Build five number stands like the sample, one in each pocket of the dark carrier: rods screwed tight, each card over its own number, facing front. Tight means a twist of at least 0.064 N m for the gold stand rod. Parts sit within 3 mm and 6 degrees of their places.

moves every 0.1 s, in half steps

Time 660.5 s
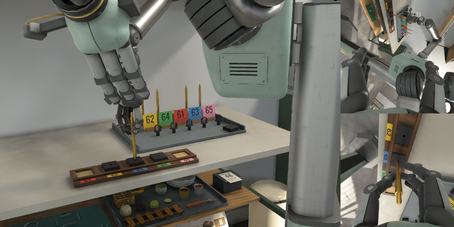C515 R464592541501600500435501576006t500490645i523524646m500513646r477524646e504473584 L482510388516547587491413549126t500576645i523426647m500426647r477426647e556457338

R503500501e504516509
hold
hold
hold
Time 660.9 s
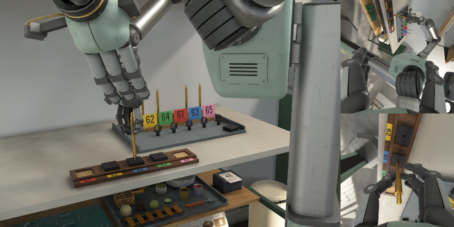C515 R464592541501600500435501576006t500490645i523524646m500513646r477524646e505475585 L482510388516547587491413549126t500576645i523426647m500426647r477426647e556457338

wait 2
R503500501
hold
R504502500
R504502500
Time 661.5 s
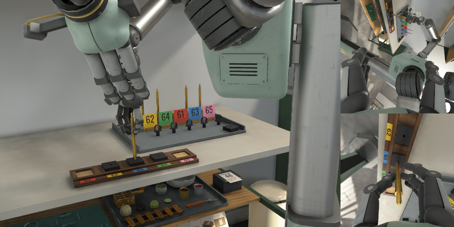C515 R464593541501600500435501576006t500490645i523524646m500513646r477524646e505476585 L482510388516547587491413549126t500576645i523426647m500426647r477426647e556457338

R503504501
hold
R503504501
hold
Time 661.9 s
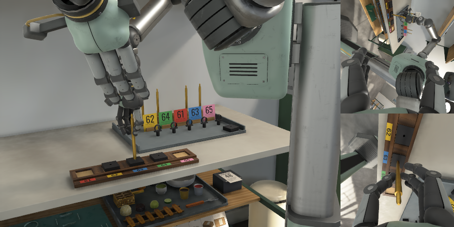C515 R464594541501600500435501576006t500490645i523524646m500513646r477524646e504476585 L482510388516547587491413549126t500576645i523426647m500426647r477426647e556457338

hold
R501500502
hold
hold
R503500501501516502500
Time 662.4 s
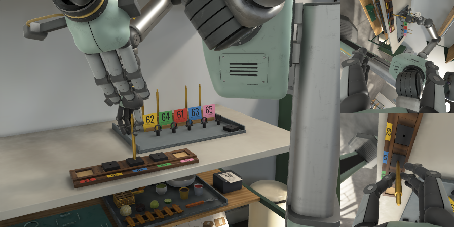C515 R464593541501600500436500577006t500490645i523524646m500513646r477524646e504476585 L482510388516547587491413549126t500576645i523426647m500426647r477426647e556457338

R503500501500534500500
R503500501500552500500
R500500500500568500500e506526513
R500500500500584500500
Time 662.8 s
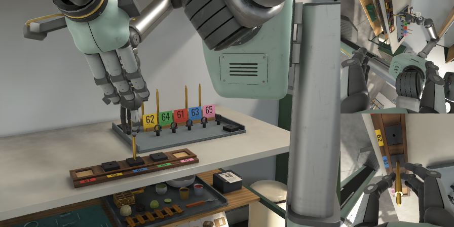C515 R464594541501600500474500596006t500490645i523524646m500513646r477524646e505479587 L482510388516547587491413549126t500576645i523426647m500426647r477426647e556457338

R500500500500594500500
R500502500500600500500
R500500500500600500500
R501502502500600500500
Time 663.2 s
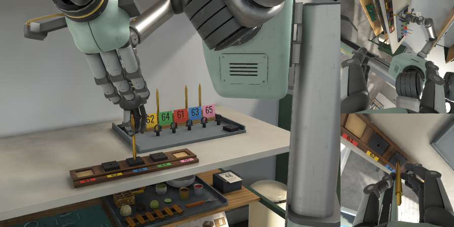C515 R464594541501600500546500589006t500490645i523524646m500513646r477524646e506484589 L482510388516547587491413549126t500576645i523426647m500426647r477426647e556457338

R501502502500598500500
R501502502500598500500
R501502502500600500500
R501502502500600500500e502514504
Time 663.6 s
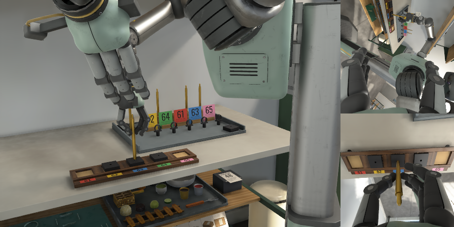C515 R464594541500600499594500535006t500490645i523524646m500514646r477524646e507489590 L482510388516547587491413549126t500576645i523426647m500426647r477426647e556457338

R501502502500596500500e497502497
R501502502500584500500
R503502501500570500500
R503502501500552500500
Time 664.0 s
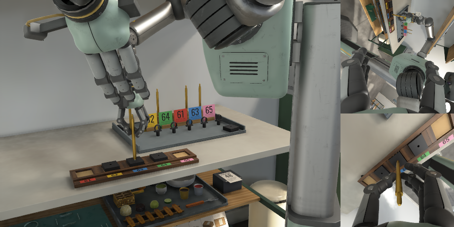C515 R464594542500600500597500478006t500490645i523524646m500514646r477524646e508490591 L482510388516547587491413549126t500576645i523426647m500426647r477426647e555456338

R502502499500534500500
R502502499500518500500
hold
hold
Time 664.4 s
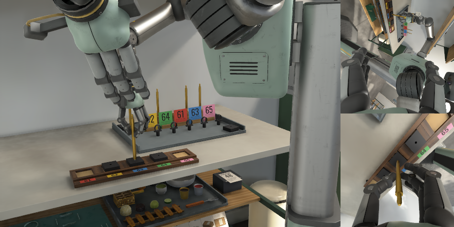C515 R464594542500600500594500466006t500490645i523524646m500514646r477524646e508491591 L482510388516547587491413549126t500576645i523426647m500426647r477426647e555456338

R502502499498514501500
R502502499498532501500e499500498
R503502501500552500500
R503502501500568500500
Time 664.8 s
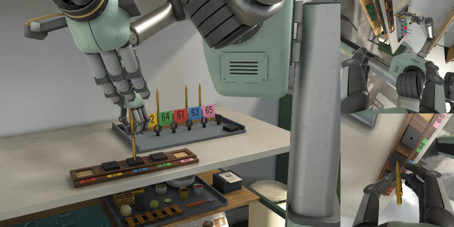C515 R464594542500600499580500440006t500490645i523524646m500514646r477524646e508491591 L482510388516547587491413549126t500576645i523426647m500426647r477426647e555456338

R503502501500582500500
R503500501500592500500
R503500501500596500500e503512503
R502500499500598500500
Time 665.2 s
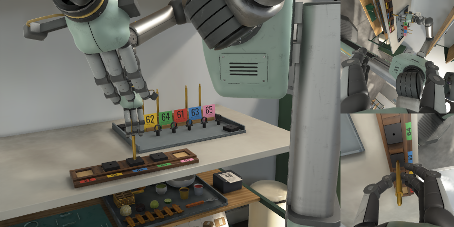C515 R464594542500600500524500403006t500490645i523524646m500514646r477524646e509494592 L482510388516547587491413549126t500576645i523426647m500426647r477426647e555457338

R504500500500598500500e497492497
R504502500500596500500 Le497496499
R502502499500598500500e500500500
R504500500500598500500 Le502512499
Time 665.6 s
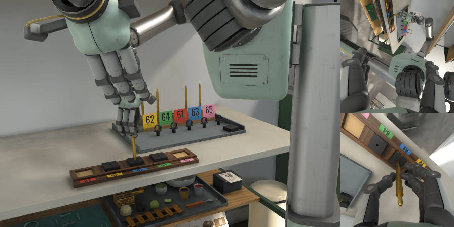C515 R464594542500600500452500412006t500490645i523524646m500514645r477524646e509494592 L482510388516547587491413549126t500576645i523426647m500426647r477426647e556457338

R504502500500598500500t500494500e497494499
R503502501500596500500t500491499e497494499 Le497494497
R503502501500596500500t500490498
R505500502500596500500t500497497e503510503 Le502512499
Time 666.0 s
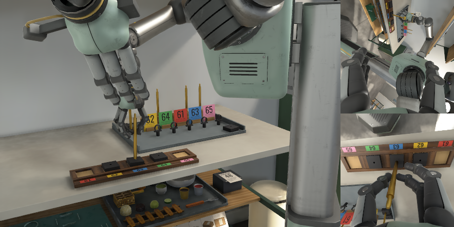C515 R464594542500600500406500466008t500478645i523524646m500503641r477524646e509494592 L482510388516547587491413549126t500576645i523426647m500426647r477426647e555457338

R505496502500584500500t500507497
R504496500500568500500t500517496
R504496500500550500500
R504496498500534500500
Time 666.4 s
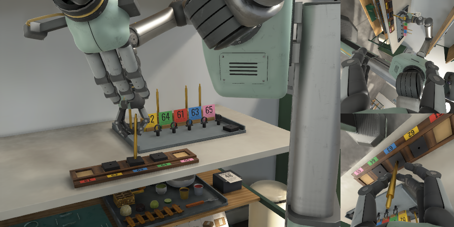C515 R465594542500600500401500511006t500480645i523524646m500504642r477524646e510496592 L482510388516547587491413549126t500576645i523426647m500426647r477426647e556457338

R502498499500518500500t500513496m500486492
Rt500511496
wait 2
Rt500506498m500492496
Rt500501500m500499500
Rt500499500i500501500m500501500r500501500
hold
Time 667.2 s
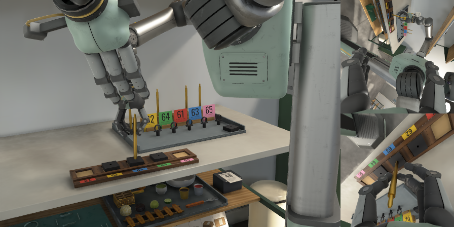C515 R464594542500600500401500516009t500480646i523524646m500507643r477525646e509496592 L482510388516547587491413549126t500576645i523426647m500426647r477426647e555457338

Rt500499500i500502500m500500499r500502500
Rt500498500i500502500m500500499r500502500
hold
Ri500499500r500499500
hold
Ri500497500r500497500
hold
Ri500497500r500497500
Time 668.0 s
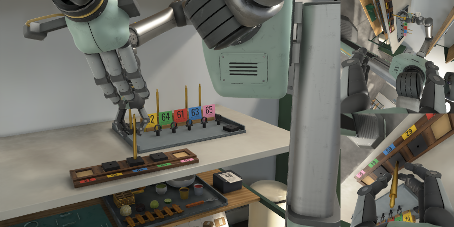C515 R464594542501600500401500516013t500478646i523523646m500509643r477524646e509496592 L482510388516547587491413549126t500576645i523426647m500426647r477426647e555457338

Rr500497500
Rt500501499i500499500m500508498r500499500
hold
Rm500508498
Rm500510500
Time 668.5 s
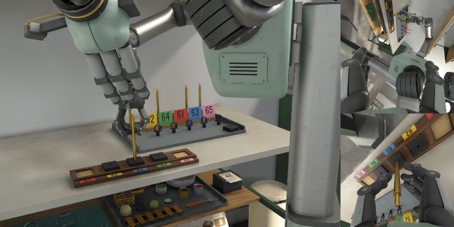C515 R464594541501600500401501516019t500479645i523522646m500516641r477522646e509496592 L482510388516547587491413549126t500576645i523426647m500426647r477426647e555457338

Rm500507503
Rm500502503
Rm500498503
Rm500499503
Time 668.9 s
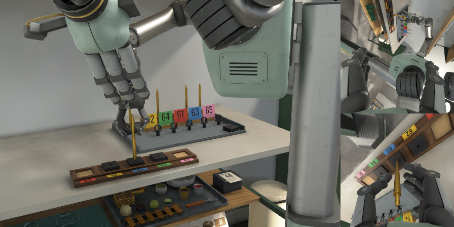C515 R464594541501600500401501516025t500479645i523522646m500521644r477522646e509496592 L482510388516547587491413549126t500576645i523426647m500426647r477426647e555457338

hold
hold
R503498501498476501500m500500501
R503498501498450501500e499488498
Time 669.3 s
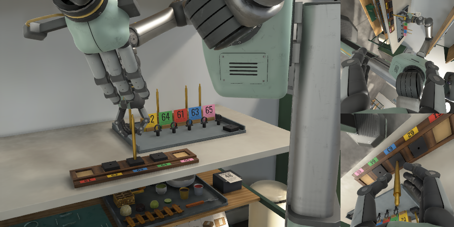C515 R464594541500600500400500504025t500479645i523522646m500522646r477522646e510496592 L482510388516547587491413549126t500576645i523426647m500426647r477426647e555457338

R503498501501424502500
R503498501501404502500
R504500500500394500500
R503498501500394500500e496484495
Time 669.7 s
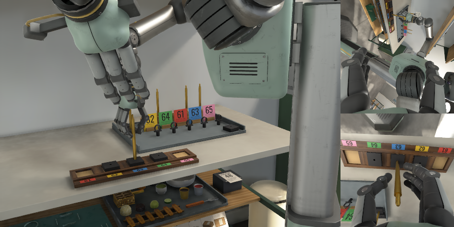C515 R465594541500600500421500439025t500479645i523522646m500521647r477522646e509494592 L482510388516547587491413549126t500576645i523426647m500426647r477426647e555457338

R503498501500394500500 Le498498501
R503498501500392500500
R502500499500392500500
R503502501500394500500
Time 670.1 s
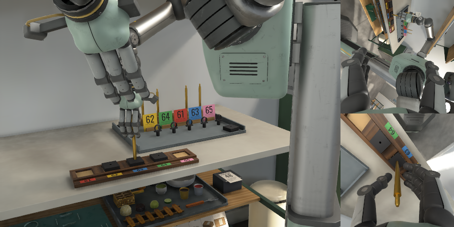C515 R465594541500600500489500401025t500479645i523522646m500521647r477522646e508490591 L482510388516547587491413549126t500576645i523426647m500426647r477426647e555456338

R503498501500392500500e496482495
R503498501498394501500
R503500501500394500500
R503500501501394502500e492482492
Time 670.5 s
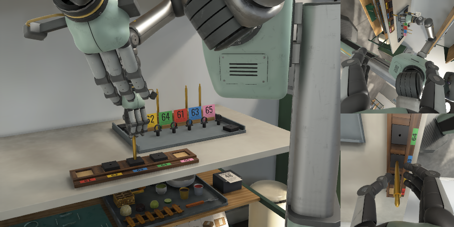C515 R465594542500600500563500423025t500479645i523522646m500521647r477522646e507487590 L482510388516547587491413549126t500576645i523426647m500426647r477426647e556457338

R503500501501394502500
R502498499500394500500
R503498501500396500500e496482491
R503498501498392501500
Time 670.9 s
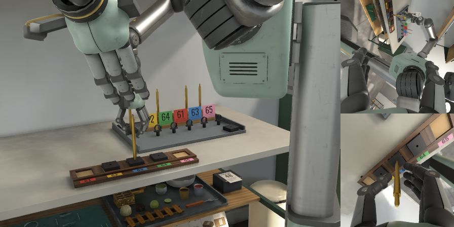C515 R465594542500600500600500491025t500479645i523522646m500521647r477523646e506483588 L482510388516547587491413549126t500576645i523426647m500426647r477426647e555456338

R503498501500392500500
R503496501500392500500e498500501
R503500501500394500500
R503500501498394501500
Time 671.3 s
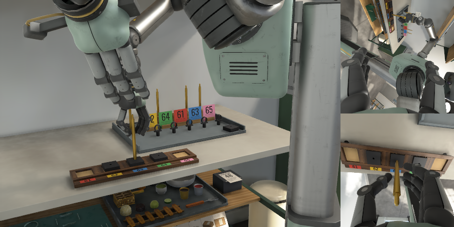C515 R465594541501600499576500565025t500479645i523522646m500521647r477523646e506482588 L482510388516547587491413549126t500576645i523426647m500426647r477426647e555456338

R503500501499394503500e503502501
R503498503501394502500
R503498503500394500500
R503498501500394500500e497500499
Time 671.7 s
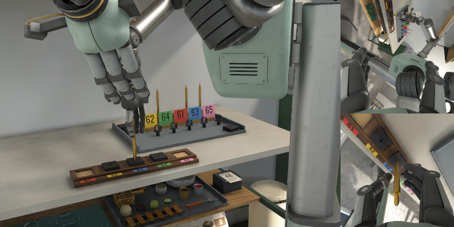C515 R465594542501600500506500600025t500479645i523522646m500521647r477523646e506480588 L482510388516547587491413549126t500576645i523426647m500426647r477426647e556457338

R502500499500412500500e502514505
R503500501500430500500
R501500502500450500500
R500498500498470501500
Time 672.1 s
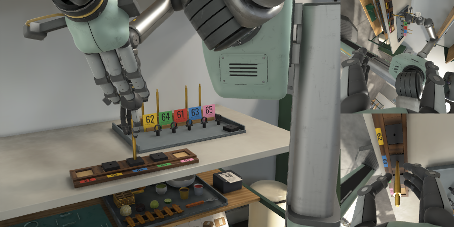C515 R464594541501600500460500592025t500479645i523522646m500521647r477523646e506482588 L482510388516547587491413549126t500576645i523426647m500426647r477426647e556457338

R503498501500486500500
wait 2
R503500501
Rt500509500m500494500
Rt500509501m500489497
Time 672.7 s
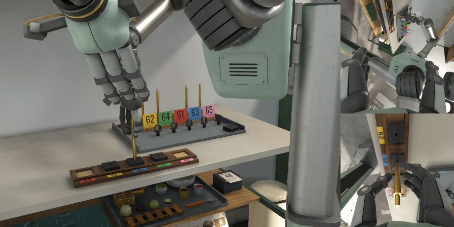C515 R464594541501600500457500590023t500480645i523522646m500520647r477523646e506481588 L482510388516547587491413549126t500576645i523426647m500426647r477426647e556457338

Rt500509500m500489496
Rt500506500m500489496
Rt500507499m500490495
Rt500510498
Rt500512497
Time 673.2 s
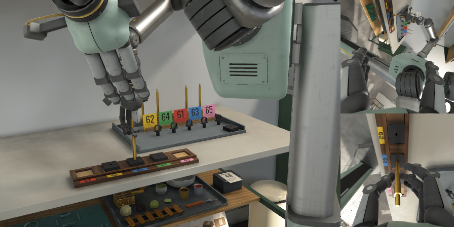C515 R464594541501600500457500590007t500488646i523522646m500513644r477523646e506481588 L482510388516547587491413549126t500576645i523426647m500426647r477426647e556457338

Rt500513496m500490496
Rt500514495
Rt500514494
hold
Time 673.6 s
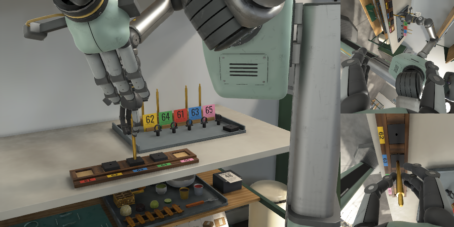C515 R464594541501600500457500590007t500491646i523522646m500515645r477523646e506481588 L482510388516547587491413549126t500576645i523426647m500426647r477426647e556457338

hold
R504500498500516500500
R503500497500534500500
R501500497500552500500
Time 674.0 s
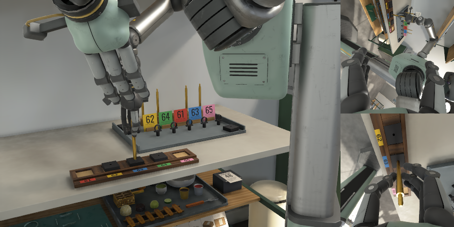C515 R465594541501600500473500596007t500491646i523522646m500515645r477523646e506482588 L482510388516547587491413549126t500576645i523426647m500426647r477426647e556457338

R500500500501568502500
R501500502501584502500
R500498500498596501500e502512505
R501498502498600501500
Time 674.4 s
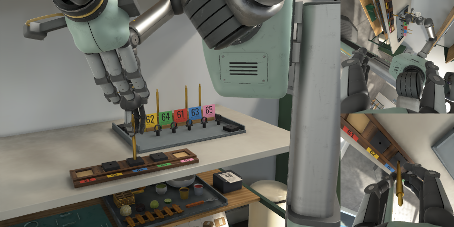C515 R464594541500600499536500593007t500491646i523522646m500516645r477523646e506485589 L482510388516547587491413549126t500576645i523426647m500426647r477426647e555456338

R501500502500602500500
R502500504500602500500
R502498504500600500500e503512503
R502498504500602500500
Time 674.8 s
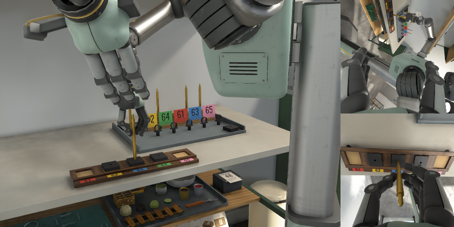C515 R464594541500600500590500543007t500491645i523522646m500516645r477523646e507488590 L482510388516547587491413549126t500576645i523426647m500426647r477426647e555456338

R502500504500602500500
R502500504500602500500
R502500504500602500500e504512505
R503500503500602500500 Le497500497
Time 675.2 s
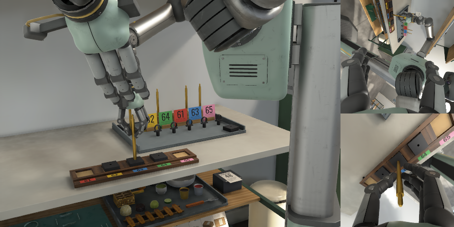C515 R464594542500600500595500469006t500491645i523522646m500516645r477523646e508492591 L482510388516547587491413549126t500576645i523426647m500426647r477426647e556457338

R505498502500602500500
R503500503500600500500
R504500505500602500500
R505500502500600500500e504508505
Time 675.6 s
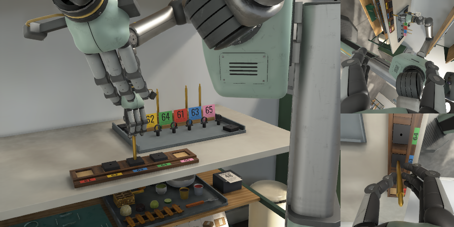C515 R464594542500600500547500412007t500491645i523522646m500516645r477523646e509494592 L482510388516547587491413549126t500576645i523426647m500426647r477426647e555456338

R505500502500600500500e500490500 Le497500499
R505498502500600500500
R504500500500600500500e503504501 Le499496498
R504500500500600500500
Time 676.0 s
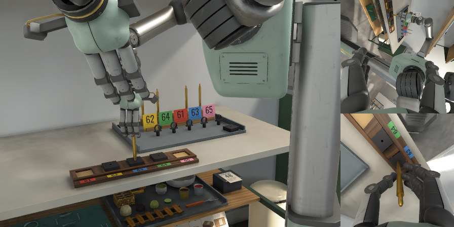C515 R465594542500600500474500403007t500492645i523522646m500516645r477523646e510494592 L482510388516547587491413549126t500576645i523426647m500426647r477426647e555456338

R505500498500604500500e497492499
R506500499500604500500
R504500498500602500500e500502500
R504500498500600500500
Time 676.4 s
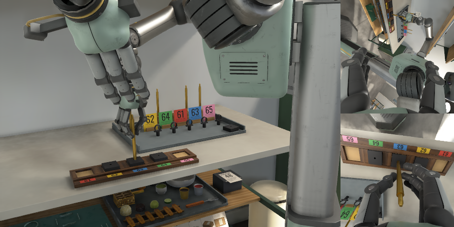C515 R465594542500600500414500448007t500492645i523522646m500516645r477523646e510494592 L482510388516547587491413549126t500576645i523426647m500426647r477426647e555456338

R504500498500598500500e497492499 Le502504499
R504500498500586500500
R502498499500570500500e497494499
R502500499500550500500 Le499502498
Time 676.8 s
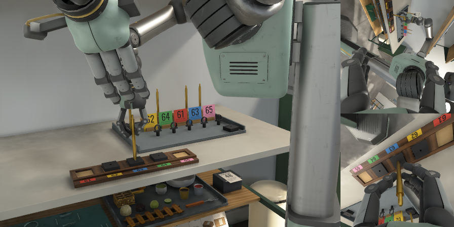C515 R465594541500600500400500505007t500492645i523522646m500516645r477523646e509494592 L482510388516547587491413549126t500576645i523426647m500426647r477426647e555456338

R500500500500534500500
R503500501500518500500
hold
hold
Rt500491500m500506500
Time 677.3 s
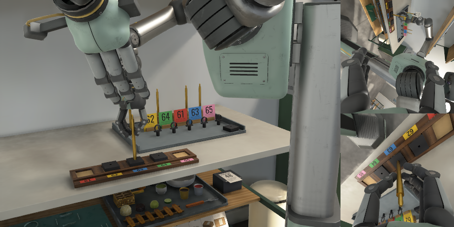C515 R465594541500600500401500516006t500492645i523522646m500516645r477523646e509494592 L482510388516547587491413549126t500576645i523426647m500426647r477426647e555456338

Rt500494498
Rt500494498m500505499
Rt500492499m500504500
Rt500493501m500501501
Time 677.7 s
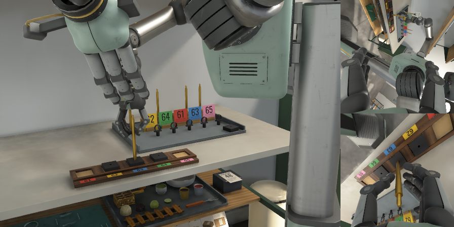C515 R465595541500600500401500516019t500485644i523522646m500521644r477523646e509494592 L482510388516547587491413549126t500576645i523426647m500426647r477426647e555456338

Rt500496501
hold
Rm500499501
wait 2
R502498499500486500500
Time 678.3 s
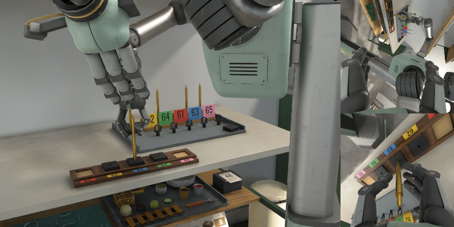C515 R465594541500600500401500516023t500481645i523522646m500521646r477523646e509494592 L482510388516547587491413549126t500576645i523426647m500426647r477426647e556456338

R500498500500464500500
R500498500498434501500e496488495
R501500502498410501500
R502500504501400502500
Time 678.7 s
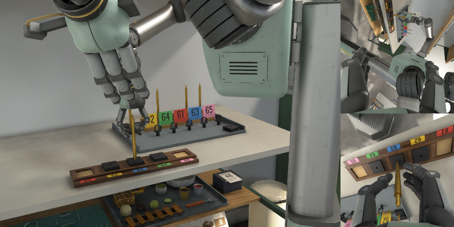C515 R465594541500600500404500471023t500481645i523522646m500521646r477523646e509492592 L482510388516547587491413549126t500576645i523426647m500426647r477426647e555456338

R501500502501396502500e497484497
R501498502500396500500
R501498502500396500500
R501498502500394500500e496484495
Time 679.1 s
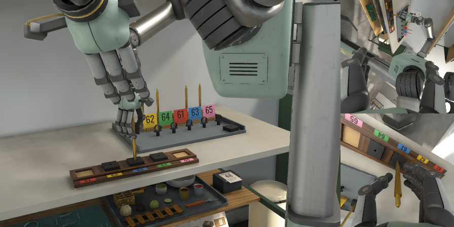C515 R465595542500600500453500412023t500481645i523522646m500521646r477523646e508490591 L482510388516547587491413549126t500576645i523426647m500426647r477426647e556456338

R503498501500396500500
R503498501500394500500e496482495
R500498500500394500500
R500500500500394500500e492482492
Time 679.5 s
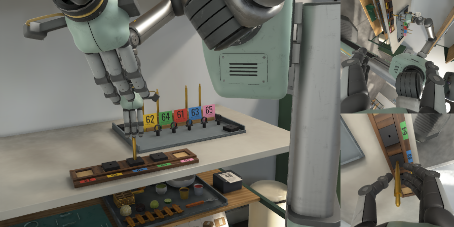C515 R464594542500600500529500404023t500481645i523522646m500521646r477523646e507486590 L482510388516547587491413549126t500576645i523426647m500426647r477426647e556457338

R502500499498396501500
R502498499498394501500
R504500498501394502500e492480491
R502498499501396502500
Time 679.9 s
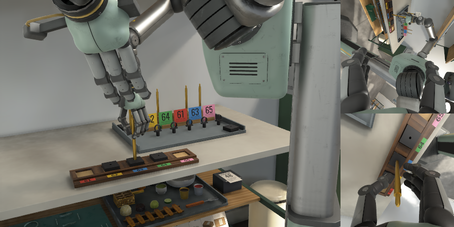C515 R464595541500600499588500453023t500481645i523522646m500521646r477523646e506482588 L482510388516547587491413549126t500576645i523426647m500426647r477426647e555456338

R502498499500394500500e499502498
R504500500500396500500
R505498502500396500500
R503496501499396503500e500500500
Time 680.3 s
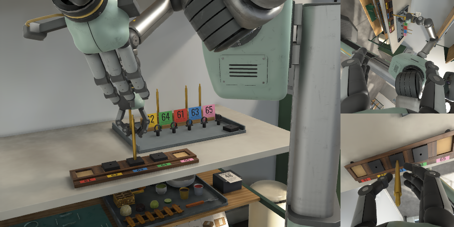C515 R464594541500600499596500529023t500481645i523522646m500521646r477523646e505481587 L482510388516547587491413549126t500576645i523426647m500426647r477426647e556457338

R504500500500396500500
R504502500500394500500
R503500501500396500500e500502500
R503498501498396501500
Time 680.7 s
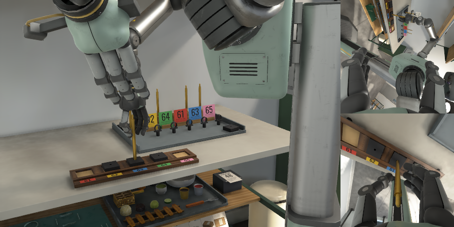C515 R464595541501600500548500588023t500481645i523522646m500521646r477523646e505481587 L482510388516547587491413549126t500576645i523426647m500426647r477426647e556457338

R503498503498394501500
R503498503501396502500
R504498500501396502500
R504498500500412500500
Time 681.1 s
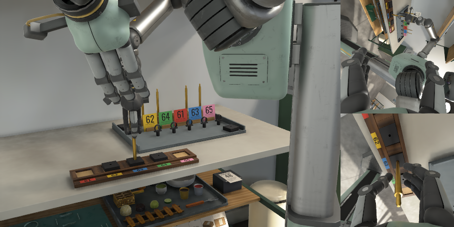C515 R465594541500600500471500596023t500481645i523522646m500521646r477523646e505479586 L482510388516547587491413549126t500576645i523426647m500426647r477426647e556457338

R503498501500430500500
R503500503500452500500
R503498501500468500500
hold
